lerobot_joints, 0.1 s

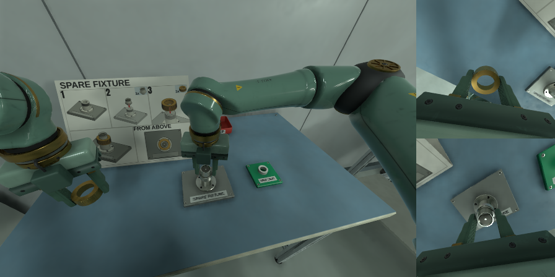R joints 119 25 -98 111 -109 101 -109, 450 -66 78, 1 0 -100, -31 -95 0, 38. L joints 147 47 -121 126 142 -92 113, 413 201 120, 0 0 -100, 31 -95 0, 49. Torso joints 219. Base. Camera 204 -18 402, 75 -17 -64, -22 -98 0
{"right_j1.pos": 119.0, "right_j2.pos": 25.2, "right_j3.pos": -97.9, "right_j4.pos": 110.9, "right_j5.pos": -109.2, "right_j6.pos": 101.2, "right_j7.pos": -109.5, "right_grip.pos": 34, "left_j1.pos": 146.8, "left_j2.pos": 47.2, "left_j3.pos": -121.2, "left_j4.pos": 126.0, "left_j5.pos": 142.1, "left_j6.pos": -91.6, "left_j7.pos": 113.1, "left_grip.pos": 45, "t1.pos": 218.8, "forward.pos": 0.0, "left.pos": 0.0, "turn_left.pos": 0.0}

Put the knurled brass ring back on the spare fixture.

{"right_j1.pos": 118.9, "right_j2.pos": 25.2, "right_j3.pos": -97.9, "right_j4.pos": 110.9, "right_j5.pos": -109.2, "right_j6.pos": 101.2, "right_j7.pos": -109.4, "right_grip.pos": 46, "left_j1.pos": 146.9, "left_j2.pos": 47.2, "left_j3.pos": -121.2, "left_j4.pos": 126.0, "left_j5.pos": 142.2, "left_j6.pos": -91.6, "left_j7.pos": 113.1, "left_grip.pos": 36, "t1.pos": 218.9, "forward.pos": 0.2, "left.pos": 0.1, "turn_left.pos": 0.0}
